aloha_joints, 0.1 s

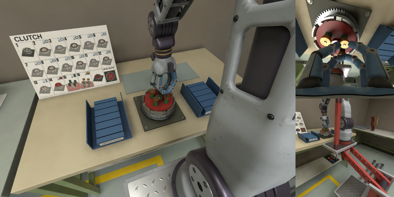R joints 3 14 127 -4 51 79, 637 -32 977, -22 -4 -98, 18 -98 0, 16, tips 18 -16 146, 18 16 146, -18 5 141, -18 -4 141. Torso joints 406. Base. Head -19 49. Camera 287 165 1374, 62 -21 -76, -32 -95 0
[0.055, 0.240, 2.219, -0.065, 0.899, 1.377, 0.13, 0.018, -0.016, 0.146, 0.018, 0.016, 0.146, -0.018, 0.005, 0.141, -0.018, -0.004, 0.141, 0.406, 0.000, 0.000, 0.000, -0.331, 0.857]

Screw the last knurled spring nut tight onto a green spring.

[0.084, 0.242, 2.215, 0.012, 0.905, 1.602, 0.01, 0.018, 0.018, 0.126, 0.018, -0.030, 0.113, -0.018, -0.028, 0.117, -0.018, 0.027, 0.117, 0.406, 0.000, 0.000, 0.000, -0.331, 0.857]
